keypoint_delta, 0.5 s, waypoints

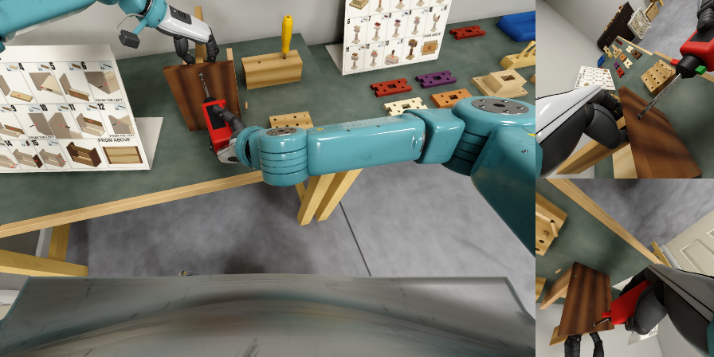R -92 376 336, -36 6 93, -52 82 -26, 29, tips -12 25 118, 18 64 123, 6 73 125. L -158 373 501, -2 100 10, -95 1 -32, 11, tips 5 -32 123, 20 -56 124, 1 -60 126. Base. Head 0 62. Camera 1364, 0 88 47, 100 0 0

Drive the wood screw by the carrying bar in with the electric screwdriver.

R500498504503507499514487507t528535491i502482494m499486495 L508500493508500500489501493t514463483i499521489m504516492 B500500500
